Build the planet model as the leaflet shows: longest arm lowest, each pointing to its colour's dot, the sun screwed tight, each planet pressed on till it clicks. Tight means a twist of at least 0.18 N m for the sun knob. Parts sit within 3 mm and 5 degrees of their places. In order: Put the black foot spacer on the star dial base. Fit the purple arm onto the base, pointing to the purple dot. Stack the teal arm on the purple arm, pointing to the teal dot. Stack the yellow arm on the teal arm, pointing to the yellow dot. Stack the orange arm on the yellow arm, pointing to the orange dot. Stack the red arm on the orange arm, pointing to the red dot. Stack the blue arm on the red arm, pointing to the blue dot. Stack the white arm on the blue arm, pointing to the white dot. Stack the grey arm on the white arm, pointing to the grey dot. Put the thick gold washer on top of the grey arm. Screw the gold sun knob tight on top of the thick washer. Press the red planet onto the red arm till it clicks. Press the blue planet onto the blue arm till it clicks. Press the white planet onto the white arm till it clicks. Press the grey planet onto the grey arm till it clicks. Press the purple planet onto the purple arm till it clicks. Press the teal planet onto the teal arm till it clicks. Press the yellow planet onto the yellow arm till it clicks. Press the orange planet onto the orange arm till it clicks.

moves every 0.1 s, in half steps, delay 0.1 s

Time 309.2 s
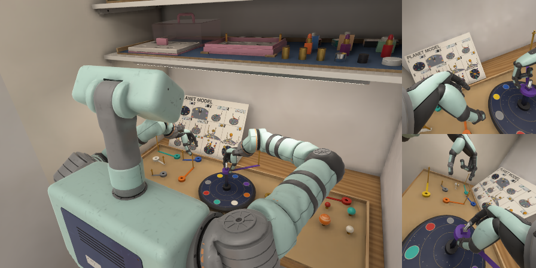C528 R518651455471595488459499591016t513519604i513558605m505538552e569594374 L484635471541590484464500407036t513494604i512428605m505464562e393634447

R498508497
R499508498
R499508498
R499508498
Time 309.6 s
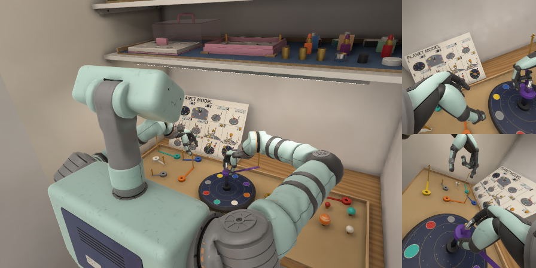C528 R518653455471595488459499591016t512519604i513558605m505538552e569596374 L484635471541590484464500407036t513494604i512428605m505464562e393634447

R499510498
R498510497
R498508497
R499508498
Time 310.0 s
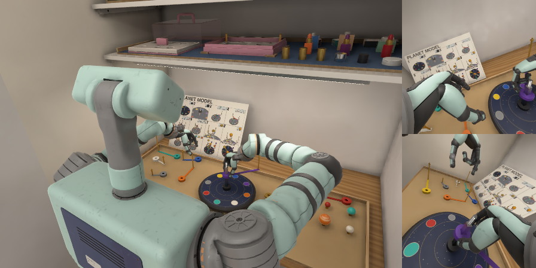C528 R518656455471595488459499591016t512519604i513558605m505538552e569597374 L484635471541590484464500407036t513494604i512428605m505464562e393634447

R499508498
R498508497
R498510497
R499510498
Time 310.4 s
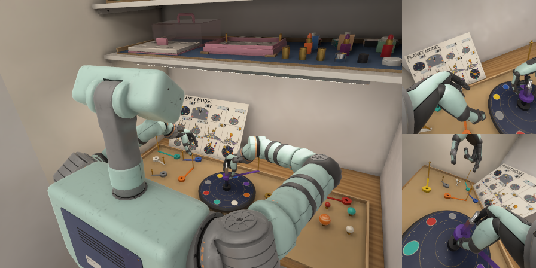C528 R518658455471595488459499591016t512519604i513558605m505538552e569599374 L484635471541590484464500407036t513494604i512428605m505464562e393634447

R499508498
R499508498
R499508498
R499508498
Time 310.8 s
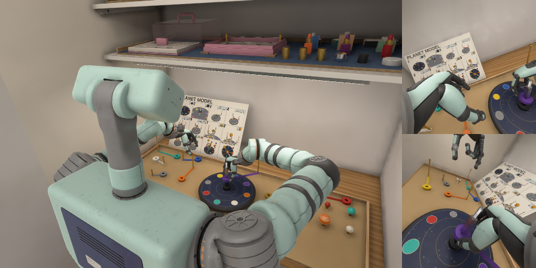C528 R518661455471595488459499591016t512519604i513558605m505538552e568600374 L484635471541590484464500407036t513494604i512428605m505464562e393634447

R498508497
R498508497
R499508498
R499508498
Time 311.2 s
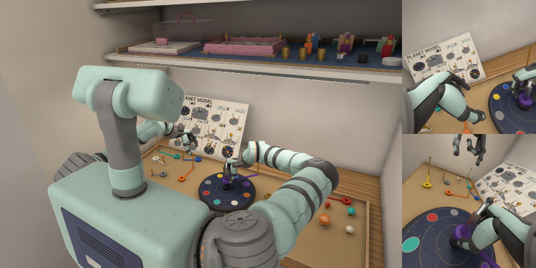C528 R518664455471595488459499591016t512519604i513558605m505538552e568602374 L484635471541590484464500407036t513494604i512428605m505464562e393634447

R498508497
R498508497
R499508498
R499508498
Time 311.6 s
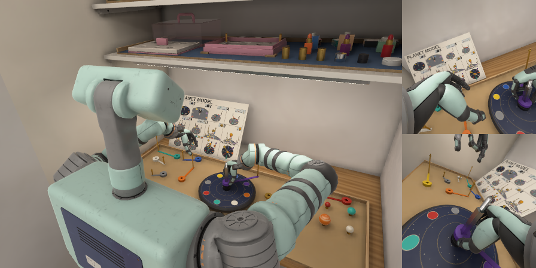C528 R518666455471595488459499591016t512519604i513558605m505538552e568603375 L484635471541590484464500407036t513494604i512428605m505464562e393634447

R498508497
R498508497
R499504498
R499502498
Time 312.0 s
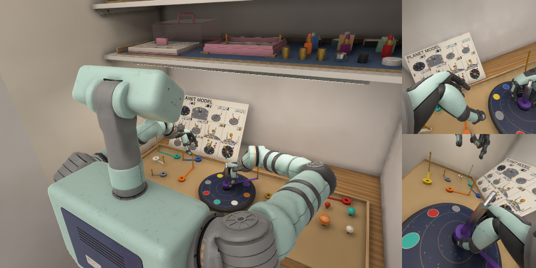C528 R518668455471595488459499591016t512519604i513558605m505538552e567605375 L484635471541590484464500407036t513494604i512428605m505464562e393634447

hold
hold
L499498498
R499496498
hold
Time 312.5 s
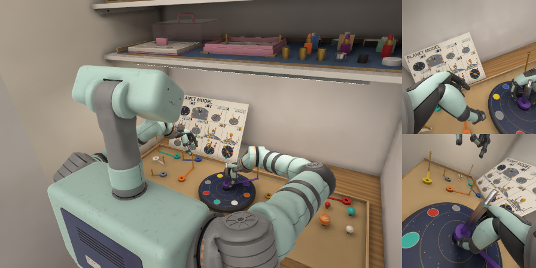C528 R518669455471595488459499591016t512519604i513558605m505538552e567605375 L484635471541590484464500407036t513494604i512428605m505464562e393634447

R499498498
hold
hold
R499496498
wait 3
Rt502521494i503480493
Rt500502500i500498500
Rt500499500i500501500
Rt500499500i500502500
Rt500499500i500502500
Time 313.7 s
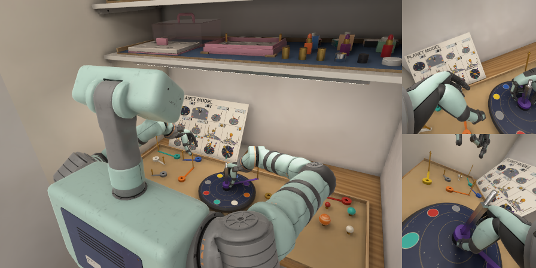C528 R518668455471595488459499591020t512516605i513559605m505538552e567605375 L484635471541590484464500407036t513494604i512428605m505464562e393634447

Rt500499500i500502500
Rt501493499i500508500m500499503
R500498496t501488499i500512500m500499505
Rt501491500i500509500
Rt500496500m500500505
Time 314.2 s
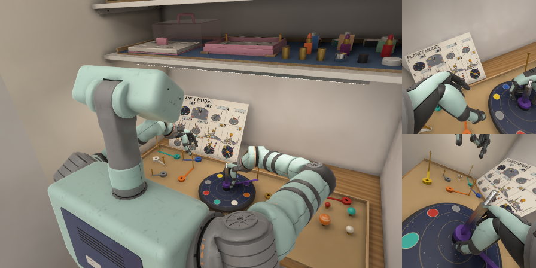C528 R518669455471595488459499591028t512510604i513566605m505537555e567605375 L484635471541590484464500407036t513494604i512428605m505464562e393634447

Rm500500505
Rm500500505
hold
hold
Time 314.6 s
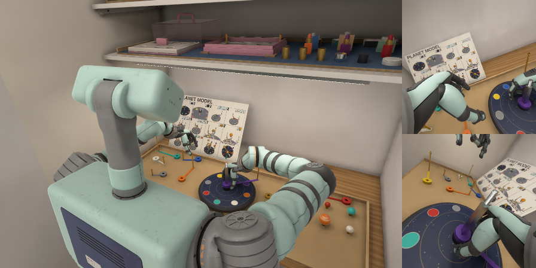C528 R518669455471595488459499591034t513506604i513571605m505537561e567605375 L484635471541590484464500407036t513494604i512428605m505464562e393634447

R501492497
R503482498498500501500
R507464501499500503500
R507438501498500505500
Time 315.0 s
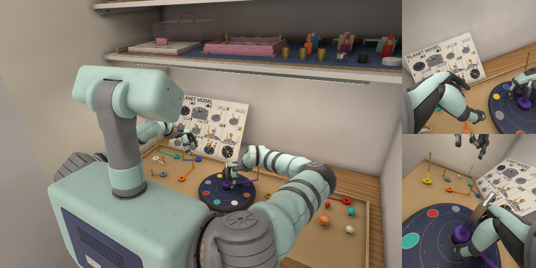C528 R518667455471595488459499591035t513506604i513571605m505537562e567604375 L484635471541590484464500407036t513494604i512428605m505464562e393634447

R507420501
R508414498499500503500
R508414493497500504500
R510414494497500504500
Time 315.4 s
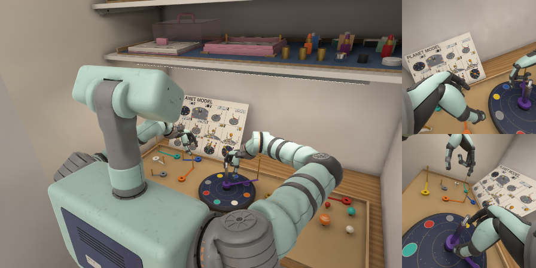C528 R520652456468594487459499591035t513506604i513571605m505537562e570596373 L484635471541590484464500407036t513494604i512428605m505464562e393634447

R523422492496502509500
R543436483493508516500
R561450478493514520500
R568466474492516523500
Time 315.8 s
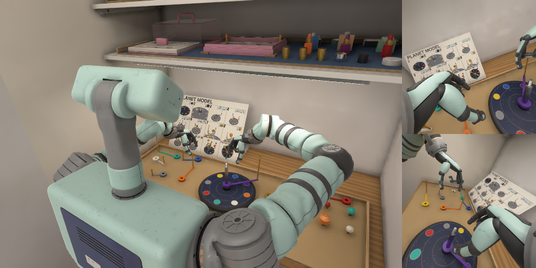C528 R525635454461591485462499592035t513506604i513571605m505537562e573589369 L484635471541590484464500407036t513494604i512428605m505464562e393634447

R569476471492516523500
R567484472492518523500
R562490472494516522500
R554492477495514519500
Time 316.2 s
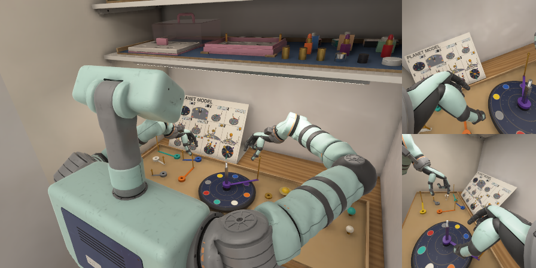C528 R540629448444582486475499597035t513506604i513571605m505537562e580591359 L484635471541590484464500407036t513494604i512428605m505464562e393634447

R540494482496510514500
R527498487499506510500
R514498492498504505500
hold
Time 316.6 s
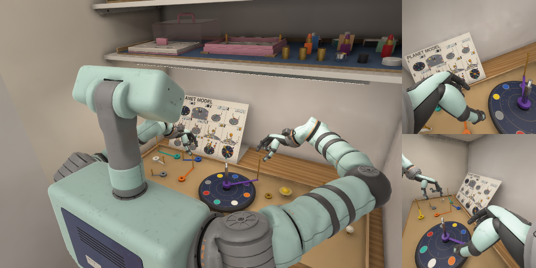C528 R549628445434575489483499598035t513506604i513571605m505537562e583594354 L484635471541590484464500407036t513494604i512428605m505464562e393634447

hold
R498496497500500500500
hold
R497496499
R496494505505500502500
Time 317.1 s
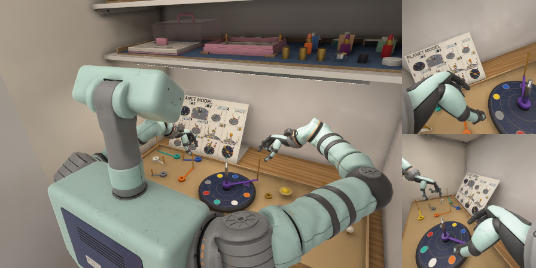C528 R550628444434574489484500599035t513506604i513571605m505537562e583594353 L484635471541590484464500407036t513494604i512428605m505464562e393634447

R493488516515502503500
R490478526528504505500
R489466538538508506500e499518503
R492456548546514509500e499518503
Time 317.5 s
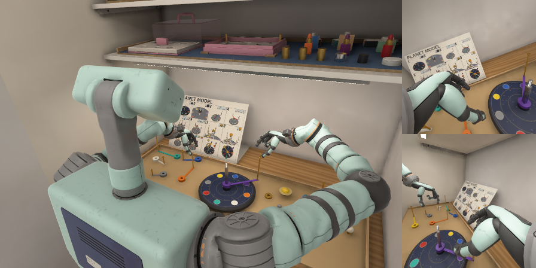C528 R549625450432573502486484598035t513506604i513571605m505537562e583596353 L484635471541590484464500407036t513494604i512428605m505464562e393634447

R498446554553522509500e498526501
R512436558556532510500e497534499
R528430555556542510500e497538499
R551432550553552509500e498544497
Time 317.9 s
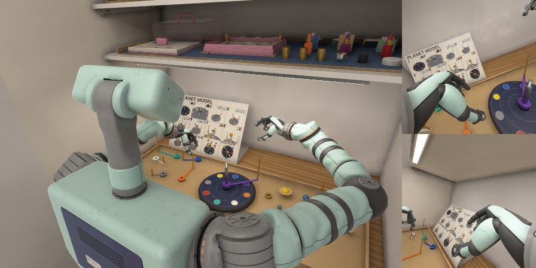C528 R550612464432560542506447585035t513506604i513571605m505537562e583600353 L484635471541590484464500407036t513494604i512428605m505464562e393634447

R575440540546564509500e495546496
R594456525534572511500e494548494
R610476508519576510500e493550492
R618504489503578510500e492552493
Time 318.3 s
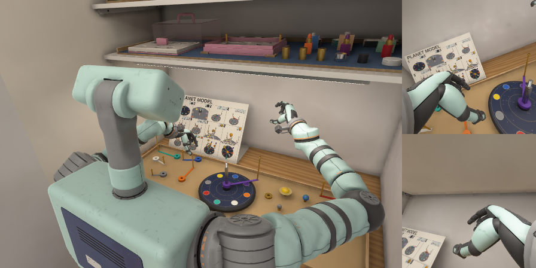C528 R569600473460538584544428554035t513506604i513571605m505537562e583608352 L484635471541590484464500407036t513494604i512428605m505464562e393634447

R618528473489576509500e489550492
R609548457475572509500e489548492
R593566446465564511500e489544492
R575574437457552510500e491538491
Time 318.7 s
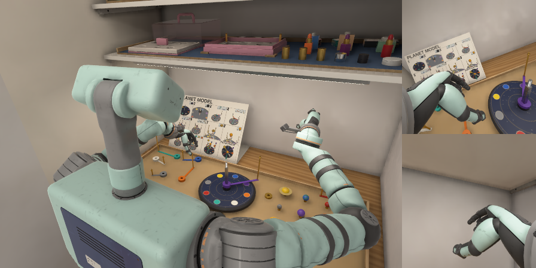C528 R596609466505548588571437530035t513506604i513571605m505537562e581618349 L484635471541590484464500407036t513494604i512428605m505464562e393634447

R556572432455542509500e491532491
R539568435455532509500e492528493
R526558440458522507500e491524496
R516548447463516507500e494520497
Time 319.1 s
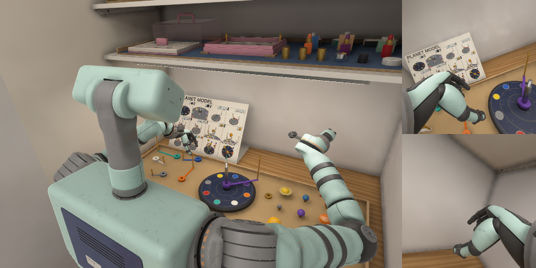C528 R608626451523574564583451527035t513506604i513571605m505537562e580626346 L484635471541590484464500407036t513494604i512428605m505464562e393634447

R510534460472510507500e496512500
R504520475481506504500
R499504487
hold
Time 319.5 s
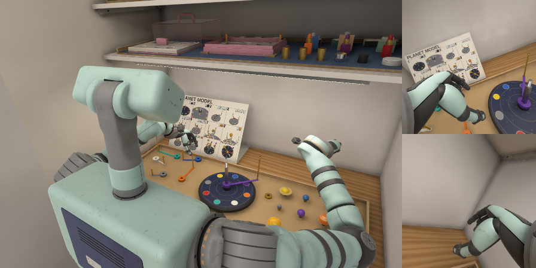C528 R610633444523585548587460529035t513506604i513571605m505537562e579629345 L484635471541590484464500407036t513494604i512428605m505464562e393634447

hold
R499498498
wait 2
R500496500
hold
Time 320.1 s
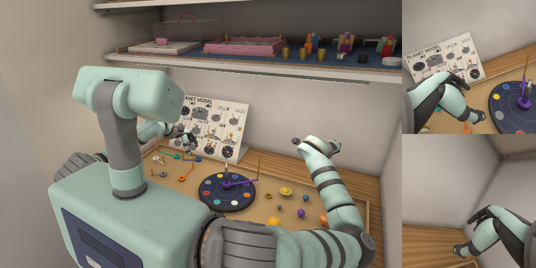C528 R610633444523585547587460529035t513506604i513571605m505537562e579629344 L484635471541590484464500407036t513494604i512428605m505464562e393634447

hold
hold
L499496498503500501500
L501496502505504502500
L507496508512508505500e505494504
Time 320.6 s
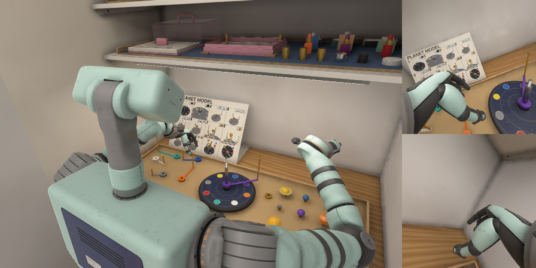C528 R610633444523585547587460529035t513506604i513571605m505537562e579629345 L484635471541590485464500407036t513494604i512428605m505464562e393634447

L512496516522512506500e507488508
L514494524531516510500e506484510
L517494530540522514500e509482511
L519490538549526518500e510478513
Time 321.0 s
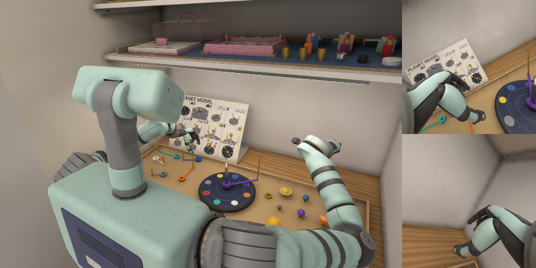C528 R610633444524585547587460529035t513506604i513571605m505537562e579629345 L486635475534594495455512411036t513494604i512428605m505464562e394632449

L521486546559530524500e509474516
L522480552569534530500e509470516
L522474559578536537500e509466516
L521468562587538545500e509464516
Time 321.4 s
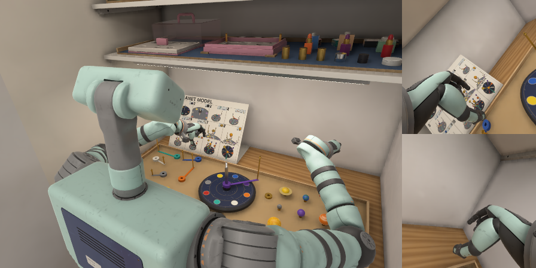C528 R610633444524585547587460529035t513506604i513571605m505537562e579629345 L491633486519593531432536436036t513494604i512428605m505464562e396626452

L521460562598540553500e509462516
L521452562608542561500
L522444556613542572500
L524440546620540580500
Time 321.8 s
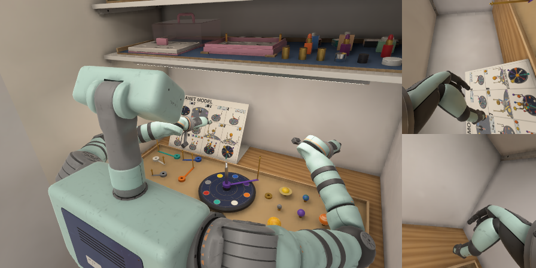C528 R610633444524585547587460529035t513506604i513571605m505537562e579629345 L495624502506553584405530488036t513494604i512428605m505464562e398617455

L524440535627538585500e505456509
L523444521630536590500e501458506
L523456508633534595500e501454506
L521474500633534598500e500452504
